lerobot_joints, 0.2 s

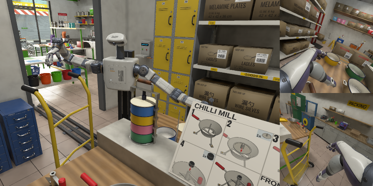R joints 72 106 -31 119 115 -70 31, 384 -384 366, 20 36 -91, 98 -4 20, 96, tips 15 -12 123, 21 106 124, 4 106 125, -13 107 122, -28 104 102. L joints 19 58 12 58 -5 -35 117, 538 873 118, 82 37 -44, 31 -93 -20, 95, tips 15 8 124, 21 -102 125, 4 -101 126, -13 -103 121, -28 -100 104. Torso joints 614. Base. Camera 1512 574 638, -91 -24 -34, -27 96 2
{"right_j1.pos": 72.1, "right_j2.pos": 106.2, "right_j3.pos": -31.0, "right_j4.pos": 118.8, "right_j5.pos": 114.5, "right_j6.pos": -70.3, "right_j7.pos": 31.1, "right_grip.pos": 100, "right_thumb_x.pos": 15.0, "right_thumb_y.pos": -12.0, "right_thumb_z.pos": 123.1, "right_index_x.pos": 21.1, "right_index_y.pos": 105.7, "right_index_z.pos": 124.2, "right_middle_x.pos": 4.0, "right_middle_y.pos": 106.2, "right_middle_z.pos": 125.3, "right_ring_x.pos": -12.5, "right_ring_y.pos": 106.7, "right_ring_z.pos": 121.6, "right_little_x.pos": -28.1, "right_little_y.pos": 104.4, "right_little_z.pos": 102.2, "left_j1.pos": 19.2, "left_j2.pos": 58.4, "left_j3.pos": 11.9, "left_j4.pos": 57.7, "left_j5.pos": -5.1, "left_j6.pos": -35.3, "left_j7.pos": 117.2, "left_grip.pos": 99, "left_thumb_x.pos": 14.7, "left_thumb_y.pos": 8.2, "left_thumb_z.pos": 124.2, "left_index_x.pos": 21.3, "left_index_y.pos": -102.1, "left_index_z.pos": 125.2, "left_middle_x.pos": 3.7, "left_middle_y.pos": -101.4, "left_middle_z.pos": 125.6, "left_ring_x.pos": -12.9, "left_ring_y.pos": -102.6, "left_ring_z.pos": 121.5, "left_little_x.pos": -28.1, "left_little_y.pos": -100.4, "left_little_z.pos": 104.3, "t1.pos": 614.0, "forward.pos": 0.0, "left.pos": 0.0, "turn_left.pos": 0.0}

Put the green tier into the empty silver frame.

{"right_j1.pos": 72.1, "right_j2.pos": 106.2, "right_j3.pos": -31.0, "right_j4.pos": 118.8, "right_j5.pos": 114.5, "right_j6.pos": -70.3, "right_j7.pos": 31.0, "right_grip.pos": 100, "right_thumb_x.pos": 14.9, "right_thumb_y.pos": -11.9, "right_thumb_z.pos": 123.1, "right_index_x.pos": 21.1, "right_index_y.pos": 105.6, "right_index_z.pos": 124.3, "right_middle_x.pos": 3.9, "right_middle_y.pos": 106.2, "right_middle_z.pos": 125.3, "right_ring_x.pos": -12.6, "right_ring_y.pos": 106.7, "right_ring_z.pos": 121.6, "right_little_x.pos": -28.1, "right_little_y.pos": 104.4, "right_little_z.pos": 102.2, "left_j1.pos": 26.4, "left_j2.pos": 61.5, "left_j3.pos": 1.8, "left_j4.pos": 48.6, "left_j5.pos": 2.9, "left_j6.pos": -26.7, "left_j7.pos": 106.8, "left_grip.pos": 100, "left_thumb_x.pos": 14.8, "left_thumb_y.pos": 8.8, "left_thumb_z.pos": 124.0, "left_index_x.pos": 21.2, "left_index_y.pos": -102.6, "left_index_z.pos": 125.0, "left_middle_x.pos": 3.7, "left_middle_y.pos": -102.8, "left_middle_z.pos": 125.3, "left_ring_x.pos": -12.8, "left_ring_y.pos": -103.1, "left_ring_z.pos": 121.3, "left_little_x.pos": -27.9, "left_little_y.pos": -101.4, "left_little_z.pos": 103.8, "t1.pos": 614.0, "forward.pos": 0.0, "left.pos": -0.1, "turn_left.pos": 0.0}
